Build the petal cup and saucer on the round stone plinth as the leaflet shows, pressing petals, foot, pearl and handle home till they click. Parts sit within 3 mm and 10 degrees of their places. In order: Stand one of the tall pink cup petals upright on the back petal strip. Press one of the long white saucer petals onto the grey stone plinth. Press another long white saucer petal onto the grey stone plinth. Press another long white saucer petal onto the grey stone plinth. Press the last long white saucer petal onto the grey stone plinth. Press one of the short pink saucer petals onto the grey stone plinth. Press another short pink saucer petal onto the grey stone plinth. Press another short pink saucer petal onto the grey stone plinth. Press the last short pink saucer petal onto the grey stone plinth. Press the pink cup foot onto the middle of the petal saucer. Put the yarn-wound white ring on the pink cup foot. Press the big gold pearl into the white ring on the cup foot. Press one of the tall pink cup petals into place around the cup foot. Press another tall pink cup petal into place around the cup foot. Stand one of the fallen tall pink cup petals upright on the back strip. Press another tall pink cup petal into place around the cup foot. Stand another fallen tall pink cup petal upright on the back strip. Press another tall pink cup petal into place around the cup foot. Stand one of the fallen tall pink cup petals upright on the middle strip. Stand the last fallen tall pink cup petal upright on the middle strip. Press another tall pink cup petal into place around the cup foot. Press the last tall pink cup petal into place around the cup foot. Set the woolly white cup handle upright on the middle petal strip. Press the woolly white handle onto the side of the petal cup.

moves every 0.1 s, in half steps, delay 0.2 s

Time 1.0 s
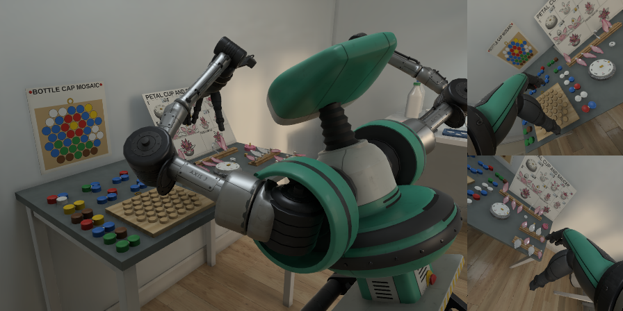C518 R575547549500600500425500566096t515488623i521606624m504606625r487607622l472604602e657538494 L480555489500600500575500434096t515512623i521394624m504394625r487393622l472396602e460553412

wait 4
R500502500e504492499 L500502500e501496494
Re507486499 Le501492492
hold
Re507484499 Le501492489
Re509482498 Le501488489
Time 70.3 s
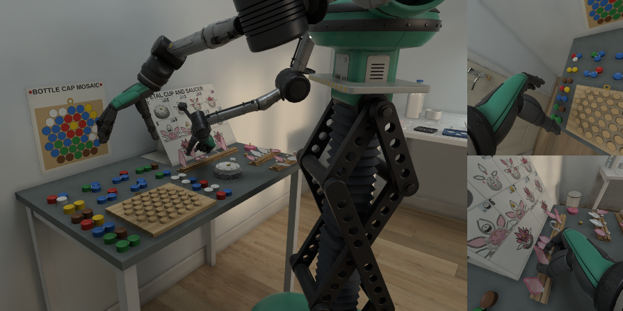C518 R462600566451579536562503578013t515526625i515564625m506544571r490541563l478540557e548534539 L438555454501600500599499511096t515512623i521394624m504394625r487393622l472396602e514488390

R500506500
R500506500
R500506500
hold
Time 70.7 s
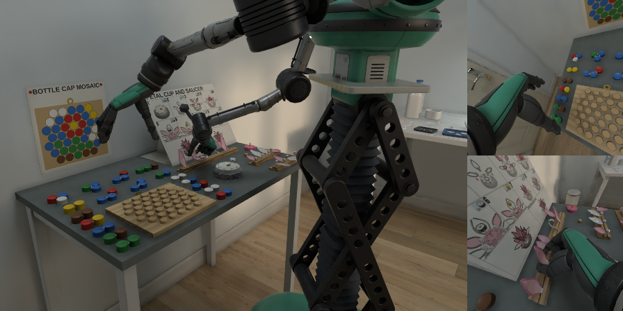C518 R463602567451579536562503578013t515526625i515564625m506544571r490541563l478540557e548534539 L438555454501600500599499511096t515512623i521394624m504394625r487393622l472396602e514488390

R500504500
R500504500
hold
hold
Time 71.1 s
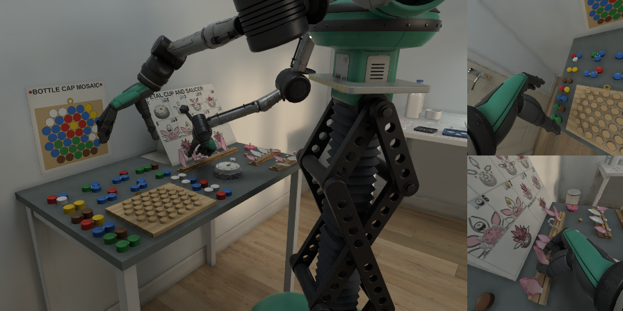C518 R463603567451579536562503578013t515526625i515564625m506544571r490541563l478540557e548534539 L438555454501600500599499511096t515512623i521394624m504394625r487393622l472396602e514488390

hold
R500500500
R499502498502500499500
R499504498503498497500
R499504498503498497500
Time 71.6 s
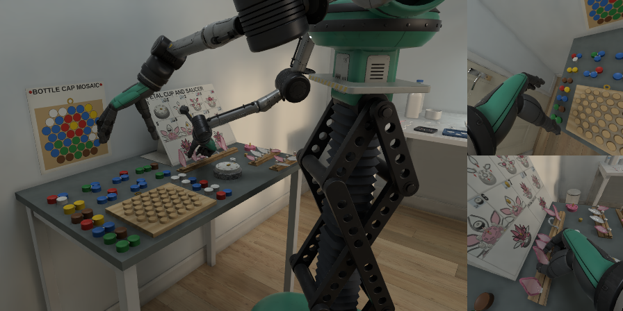C518 R463603567451579536562502578013t515526625i515564625m506544571r490541563l478540557e547534539 L438555454501600500599499511096t515512623i521394624m504394625r487393622l472396602e514488390

R502504499503498497500
R500504497
R502504499502500499500
R500502500
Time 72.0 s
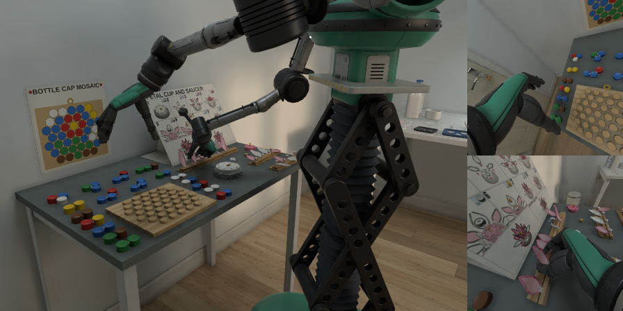C518 R463604566452579537561500579013t515526625i515564625m506544571r490541563l478540557e546533538 L438555454501600500599499511096t515512623i521394624m504394625r487393622l472396602e514488390

hold
hold
Rt500502500i500499500
R500498500t501500500i500499500
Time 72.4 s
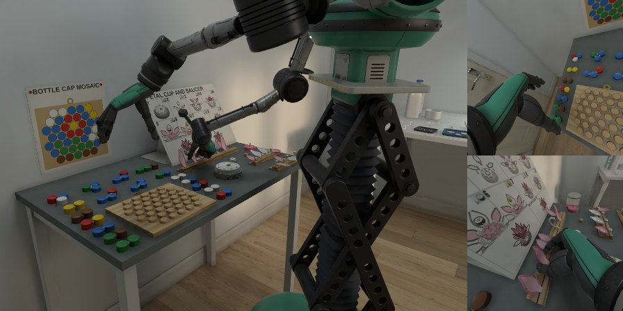C518 R463605566452579538561499579013t515526625i515564625m506544571r490541563l478540557e546533538 L438555454501600500599499511096t515512623i521394624m504394625r487393622l472396602e514488390

Rt500499500i500501500
Rt500498500i500502500
Rt500498500i500503500
Rt500497500i500503500
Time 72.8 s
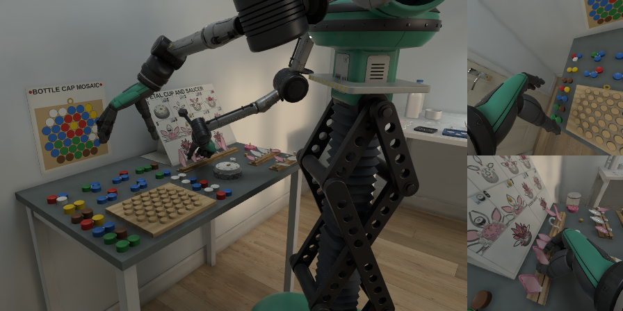C518 R463604566452579538561499579015t515524625i515565626m506544571r490541563l478540557e546533538 L438555454501600500599499511096t515512623i521394624m504394625r487393622l472396602e514488390

Rt500497500i500506500m500500501r500500501l500500501
Rm500500502r500500502
Rt500499500l500500502
Rm500500502r500500502
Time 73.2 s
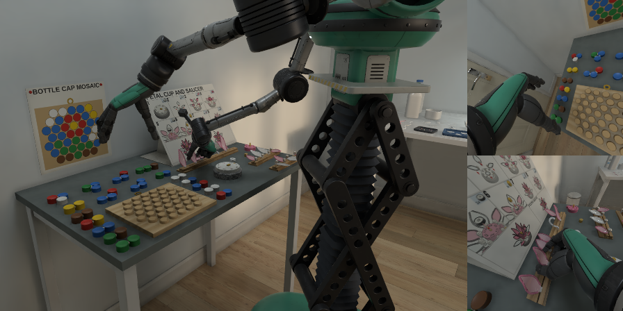C518 R463604566452579538561499579021t515521625i515571626m506544572r490540564l478540558e546533538 L438555454501600500599499511096t515512623i521394624m504394625r487393622l472396602e514488390

hold
Rt500501500
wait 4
R502492499
R503484497
R505476496
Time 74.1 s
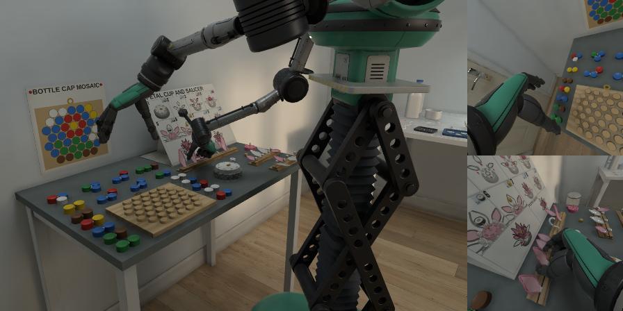C518 R463603566452579538561499579021t515522625i515572626m506544574r490540566l478540559e546533538 L438555454501600500599499511096t515512623i521394624m504394625r487393622l472396602e514488390

R507470496t500505500i500496500
R519464498t500507500i500494500
R533462502
R550466508496500493500t500503499i500498499
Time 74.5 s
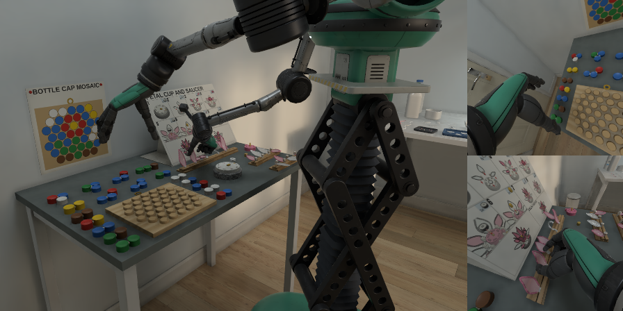C518 R466597565452580537561500579014t515527625i515568626m506544574r490540566l478540559e551534539 L438555454501600500599499511096t515512623i521394624m504394625r487393622l472396602e514488390

R568472514491498486500t500503499i500497499m500500499r500500499l501500499e564500533
R585478521486498480500t500501500i500498500m499500500r500500501l501499500
R593484525482498476500t500502500i500498500m500500499r500500499
R597488526481500471500t500501500m500500499l500500499
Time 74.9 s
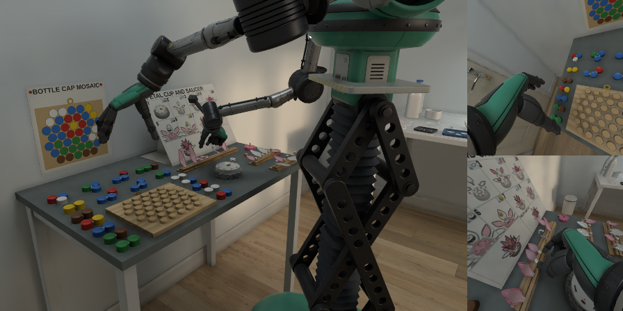C518 R478592568459585532560499580010t515530624i515565625m506544574r490540565l479539559e564534545 L438555454501600500599499511096t515512623i521394624m504394625r487393622l472396602e514488390

R598492528481500471500t500499500m500500501r499500500l500500501
R598496528480498470500t500499500m500500501r500500501l500500501e562480532
R598500528480498470500l500500501e558478530
R597504529482498468500e554478525
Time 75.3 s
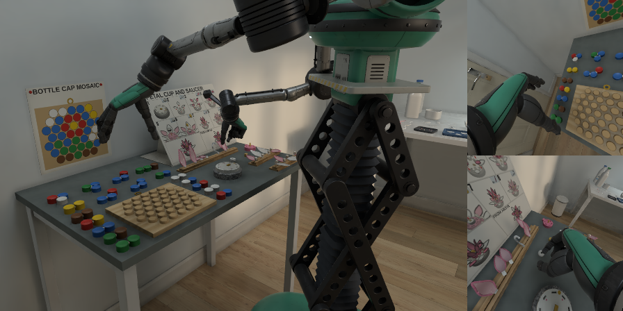C518 R498591573476595519559499581009t515530624i516564625m506543574r490540566l479539559e578531551 L438555454501600500599499511096t515512623i521394624m504394625r487393622l472396602e514488390

R595510528481498471500e552476519
R587512527484498474500e545476517
R577514522487500477500e539478512
R562516519490500482500
